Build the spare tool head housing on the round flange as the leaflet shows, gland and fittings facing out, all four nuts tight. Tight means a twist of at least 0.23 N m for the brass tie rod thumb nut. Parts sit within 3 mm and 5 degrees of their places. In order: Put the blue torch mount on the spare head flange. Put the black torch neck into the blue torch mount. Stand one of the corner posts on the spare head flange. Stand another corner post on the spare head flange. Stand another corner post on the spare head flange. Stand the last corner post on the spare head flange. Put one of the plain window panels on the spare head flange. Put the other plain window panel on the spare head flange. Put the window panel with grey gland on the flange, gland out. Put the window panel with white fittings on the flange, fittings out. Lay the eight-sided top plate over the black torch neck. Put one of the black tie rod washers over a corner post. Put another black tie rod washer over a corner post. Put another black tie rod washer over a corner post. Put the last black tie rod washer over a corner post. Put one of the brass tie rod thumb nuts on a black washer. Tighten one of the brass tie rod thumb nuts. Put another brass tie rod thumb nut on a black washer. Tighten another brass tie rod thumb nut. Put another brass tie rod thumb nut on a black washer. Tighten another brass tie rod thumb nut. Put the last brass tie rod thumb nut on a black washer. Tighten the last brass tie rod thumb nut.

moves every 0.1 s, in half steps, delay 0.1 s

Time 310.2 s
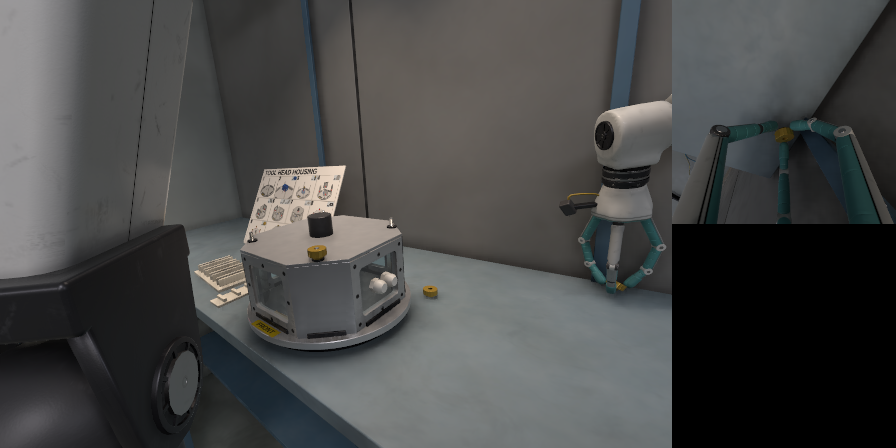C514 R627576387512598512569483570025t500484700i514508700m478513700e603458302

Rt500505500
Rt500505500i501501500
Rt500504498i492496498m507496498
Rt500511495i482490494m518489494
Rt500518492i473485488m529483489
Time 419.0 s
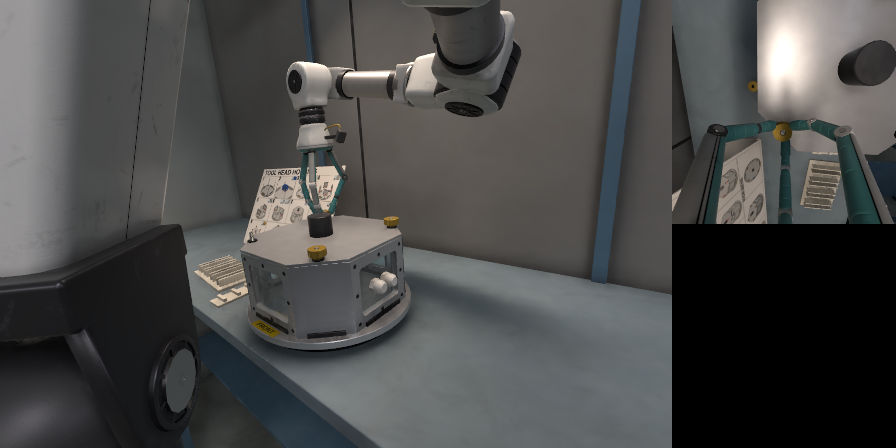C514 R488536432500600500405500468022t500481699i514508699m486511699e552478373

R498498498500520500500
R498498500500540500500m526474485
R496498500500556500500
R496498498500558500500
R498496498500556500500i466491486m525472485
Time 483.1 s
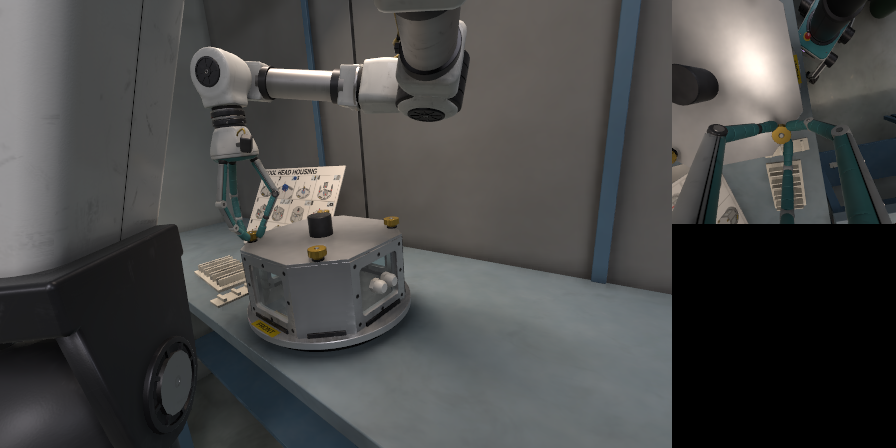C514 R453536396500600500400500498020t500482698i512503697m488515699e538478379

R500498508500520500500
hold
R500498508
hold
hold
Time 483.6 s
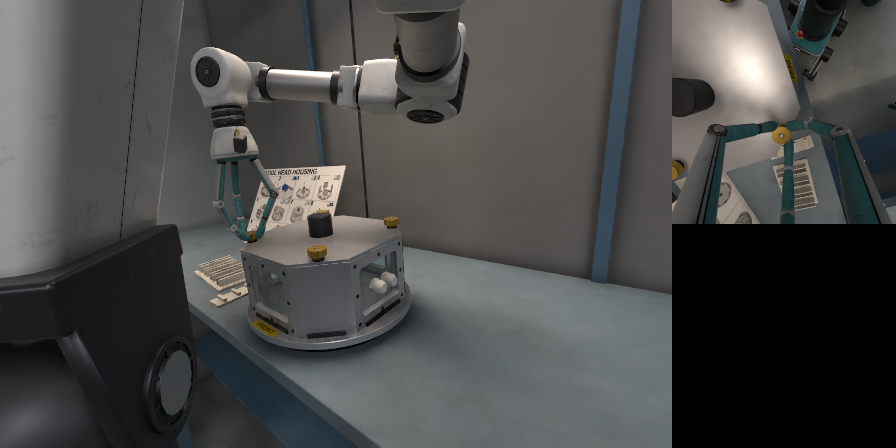C514 R453536396500600499400500507020t500482698i512503697m489515699e538479379

R498498500500500500500
hold
hold
hold
R498498498500500500500
hold
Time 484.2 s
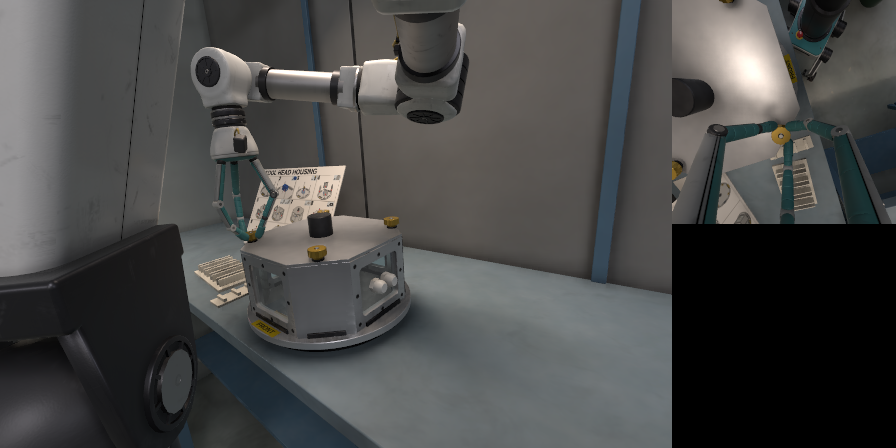C514 R453536396500600499400500507019t500482698i511503697m488515699e538479379

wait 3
R498498498
Rt501523492i473507491
hold
hold
R500498506502494500500t500514496i487498496m517481492
R502498512502482498500t500502499i497501499m502496499
R502498512502442498500t500499500i500501500m499500500
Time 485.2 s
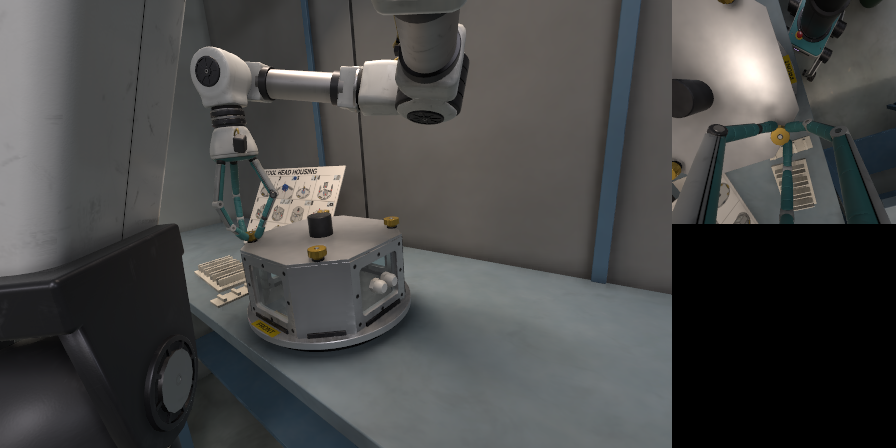C514 R453536395500600499400500506019t500482698i510502697m487515699e538479379

R500498508502400498500t500499500i500502499m498500500
R500500506502368500500t500499500i499501499m497500500
R498500502500350500500t500499500i498500499m497501500
R500500498500344500500t500495500i503503500m495500500
R500500498500348500500t500494500i506504500m495498500
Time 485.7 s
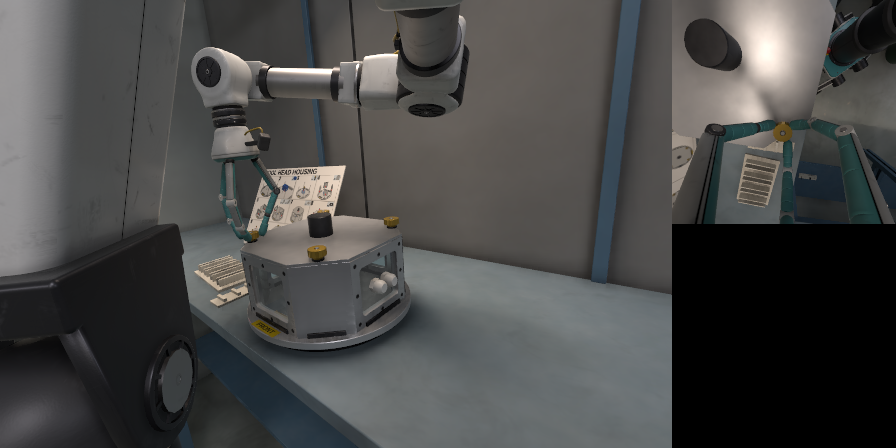C514 R453536397500600500414500449028t500478699i515508698m484516699e539476380

R500498498500388500500i508504500m496497500
R498498498500434500500t500500501i504503501
R498498496t500502501m499499500
Rm499499500
hold
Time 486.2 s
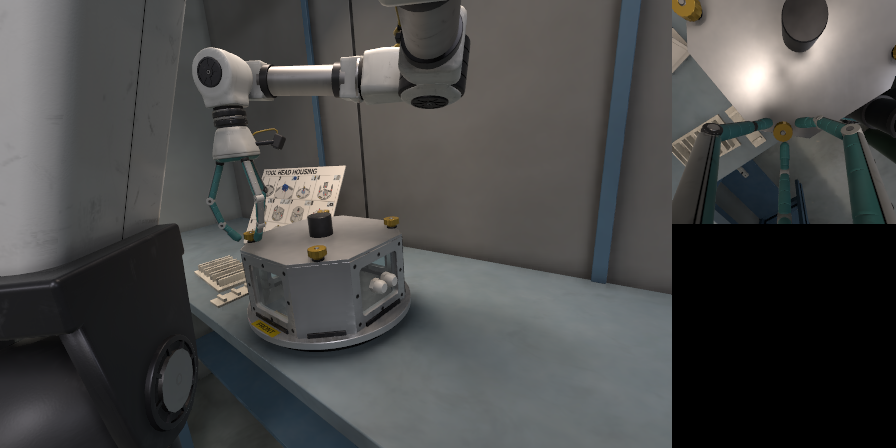C514 R453536397500600500467500406039t500474699i523513699m479513699e540473380

hold
R498496498t500503500i498499500m502499500
R496496500t500505500i496498500m504498500
R496496500500502500500t500505500i496498500m504498500
R496496500500506500500t500505500i496498500m504498500
R498496498500512500500t500500499i496498500m504498500
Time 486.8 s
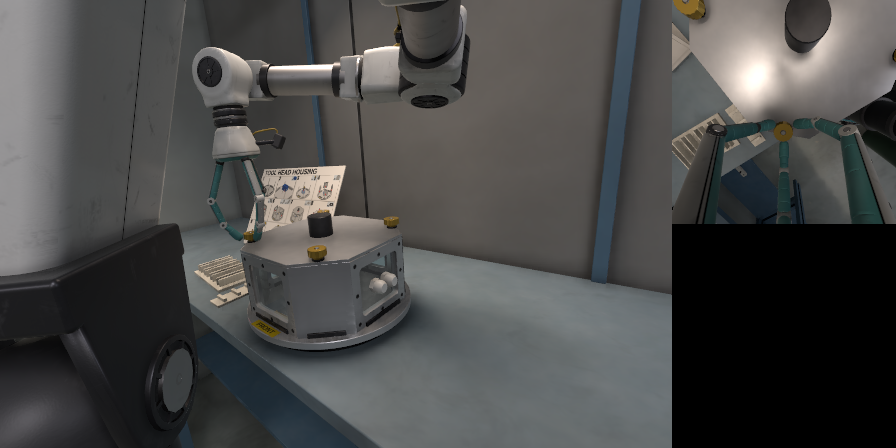C514 R453536397500600500468500405029t500479700i519511699m482511699e540473380

R498498498500520500500t500499499i496498500m504498500
R498498496500534500500t500503500i499499500m501499500
R498498498500548500500t500513497i488493495m512493495
R498498498500558500500t500521493i476487490m523486490
R496498498500560500500t500522492i473486488m526483488
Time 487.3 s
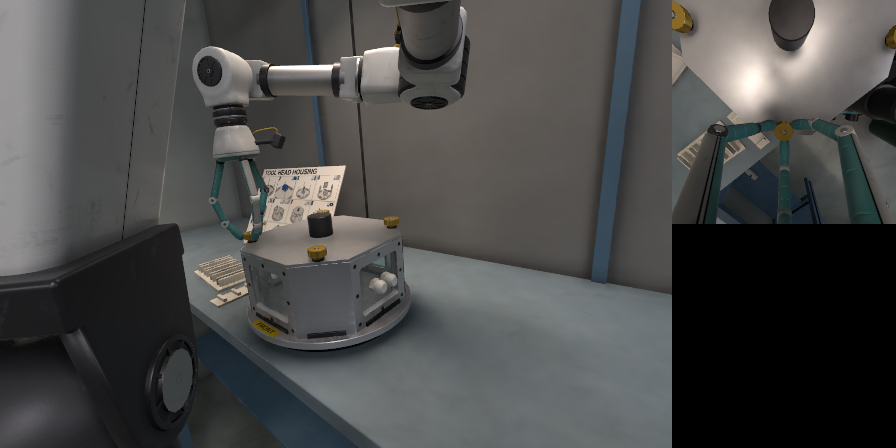C514 R453536397500600500453500412025t500480700i517509699m485511699e540473380

R496498498500556500500t500517494i477490491m519484491
R498498496500548498500t500519494i473491490m519480490
R498496496500532498500t500522493i468491488m520477489
Rt500524491i465492486m522474487
R498496496502508500500i465493486m522473487
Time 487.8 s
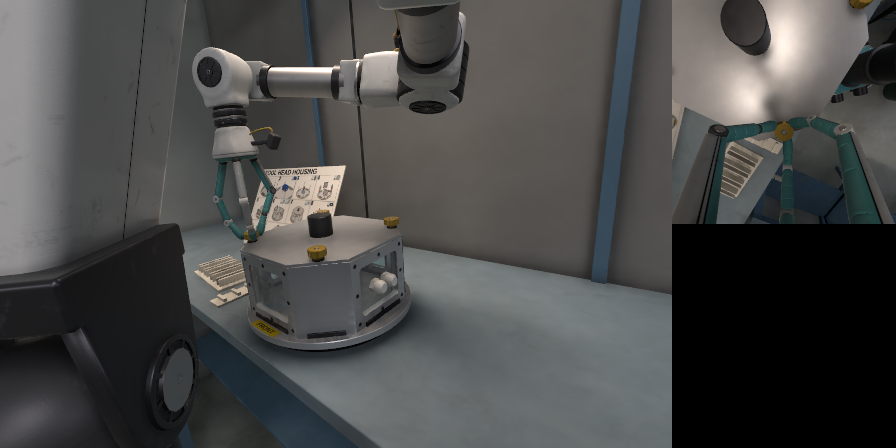C514 R453536397500600500426500433023t500482699i518504699m489514698e539475380

Ri465494486m521472487
Ri464495486m521471487
R498498498500502500500i464496486m520470487
R496498498500504500500
R496496498500516500500i463497486m519469487
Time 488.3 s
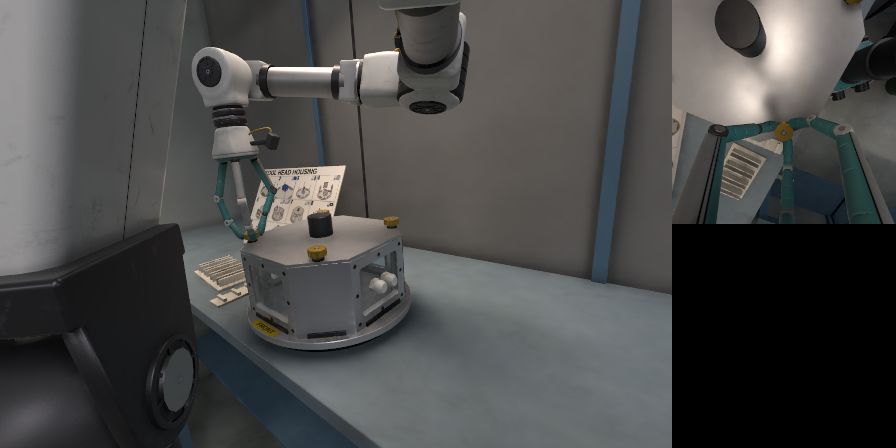C514 R453536397500600500424500435023t500482699i517504699m489514698e539475380

R496496498500530500500i463498486m519468486
R496496498500536500500
R496498498500536500500t501524491i462500486m518466486
R496498498500526500500t501525491i462502486m517464486
R496496498500518500500
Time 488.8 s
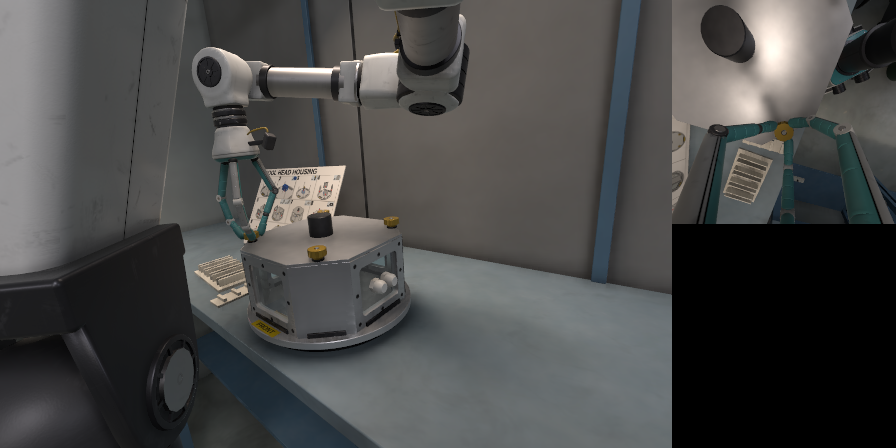C514 R453536397500600500416500446023t500482699i517504699m490515698e539476380

Rt501525491i463505487m516462486
hold
hold
hold
R494496504502514500500
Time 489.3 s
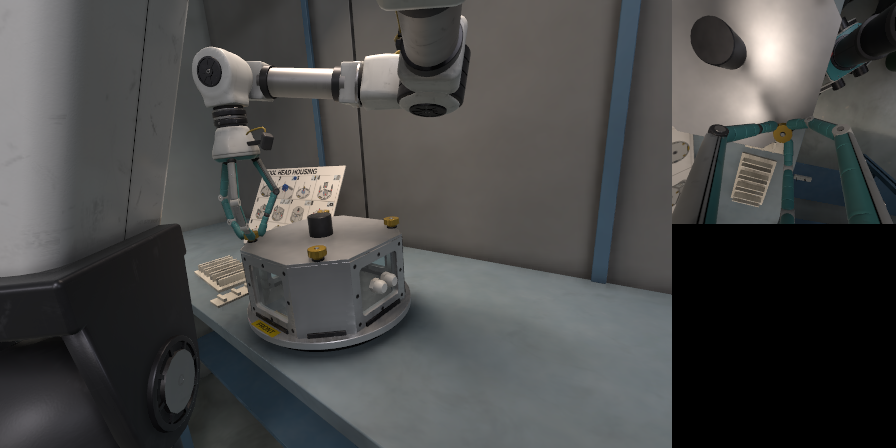C514 R454536397500600500412500452021t500482699i514503698m488515699e539476380

R494496504502526500500
R494496504502534500500
R494496504500532500500
R494496504500524500500
Rt501524490i466507488
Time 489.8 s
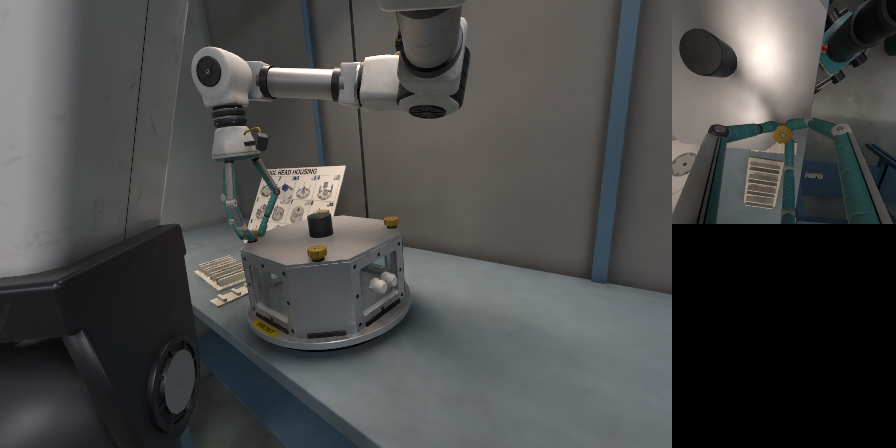C514 R454536396501600500406501467021t500483698i514501698m490517699e538477379

Rt501524490
Rt501524491
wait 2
Rt501512496i484500495m510480494
R492492504t500500499i500500501m500500501
R494488504t500499500i500501500m499501500
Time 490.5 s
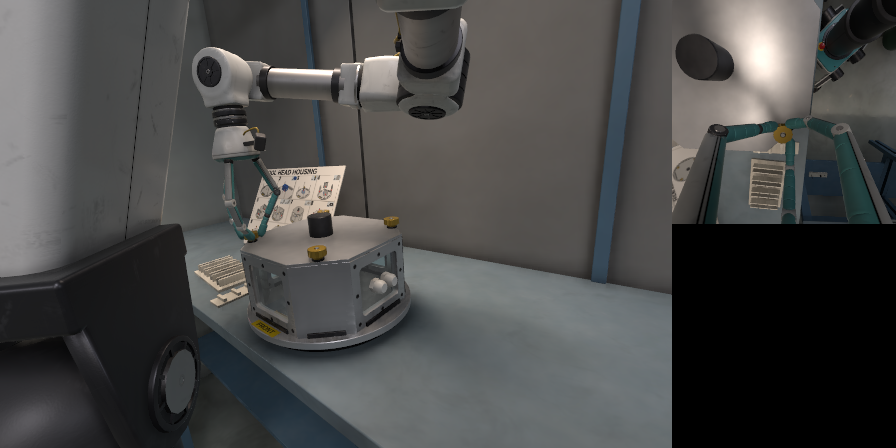C514 R454536397501600500405500469022t500482698i515500698m491517698e538477379

R496482502t500499500i500503500m497501500
R496474500i499504499m497500500
R498466498t500499500i499503499m497501500
R508458496500498500500t500491501i506509500m490501501
R522448494500492500500t500485501i513513501m484501501e528452501
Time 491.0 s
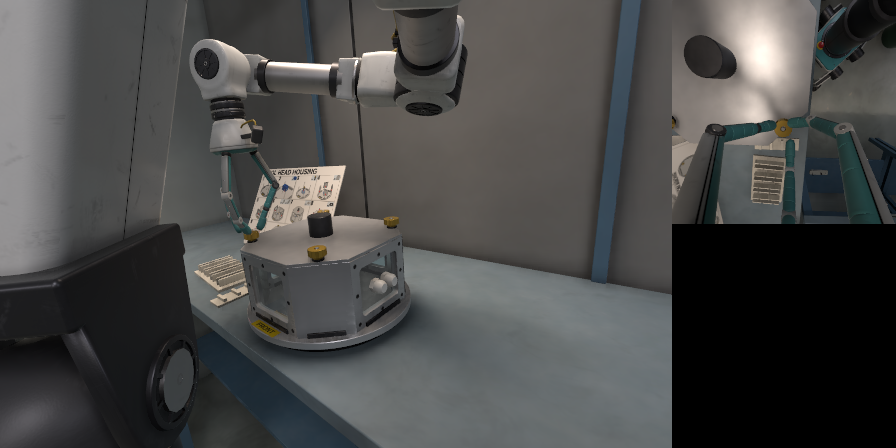C514 R453532397500600500405500470028t500479698i518503698m487519699e538475380

R540422489502480500500t500482500i516514501m481503500e550424497
R556398481502464500500t500482500i515512501m482505500e566394491
R575382474500452500500t500490500m488504500e584386478
R589380468500444500500e593384464
R601402464498448500500m498500500e601416450
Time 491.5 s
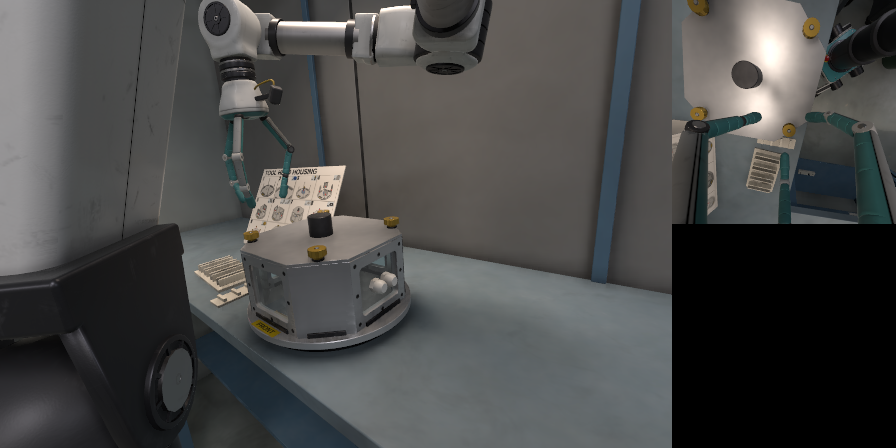C514 R464513394500600501414501449078t500455699i539522700m461524700e550456378

R605430462498456500500
R589464466498470500500
R565486475
R536500485
R516502492
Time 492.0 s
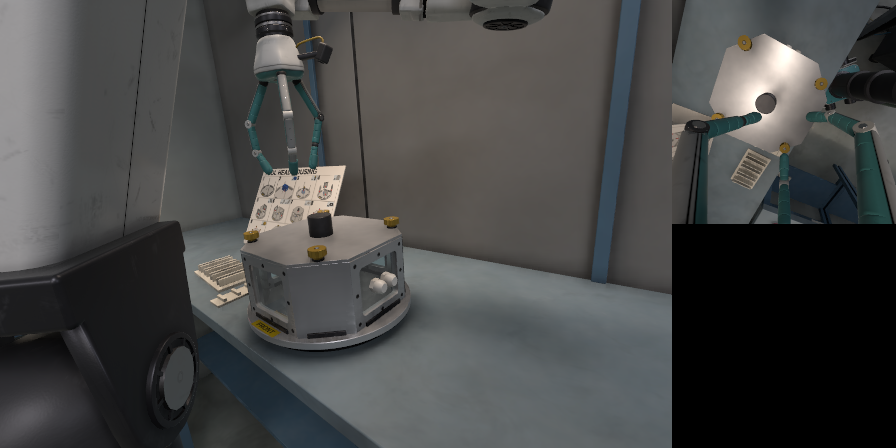C514 R480505389499600501426500433078t500455699i539522700m461523699e564450370

R506502496
hold
hold
hold
hold
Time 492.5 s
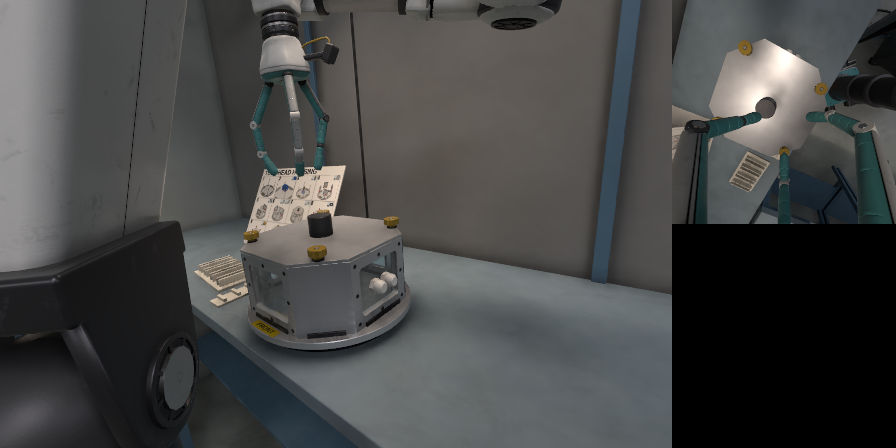C514 R482506388499600500426500433078t500455699i539522700m461523699e566451368

hold
hold
hold
hold
hold
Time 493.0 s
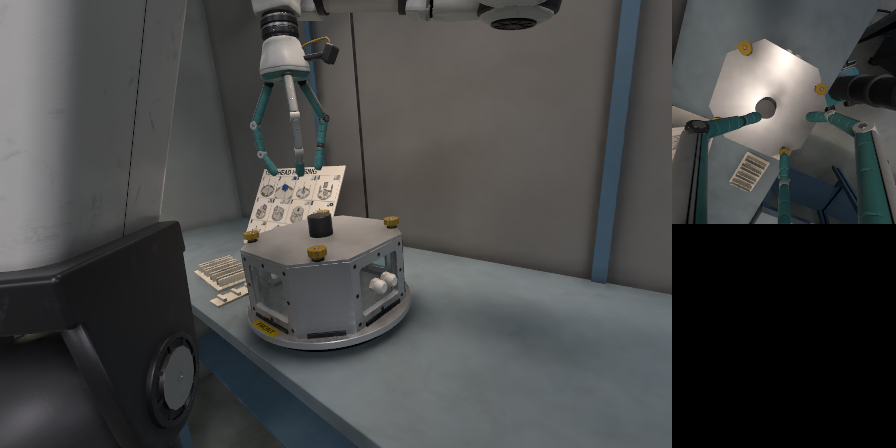C514 R482506388499600500426500433078t500455699i539522700m461523699e566451368

done
